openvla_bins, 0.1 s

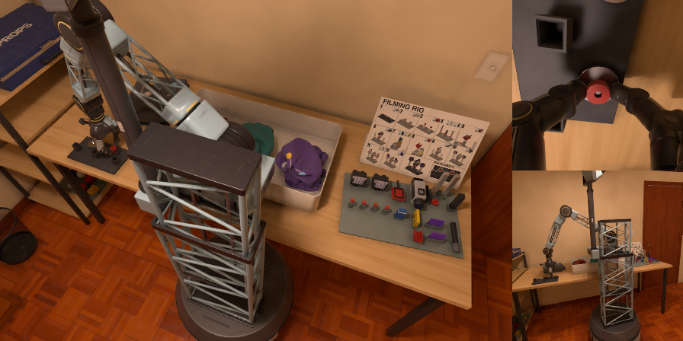R -653 -106 1510, -1 61 79, 31 -75 58, 23, tips 0 -24 175, 30 106 171, 0 22 178, -30 103 173. Base. Camera 1181, 0 -61 -79

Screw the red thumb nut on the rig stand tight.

127 128 128 129 149 156 13 128 128 128 128 128 128 128 128 128 128 128 128 128 128 128
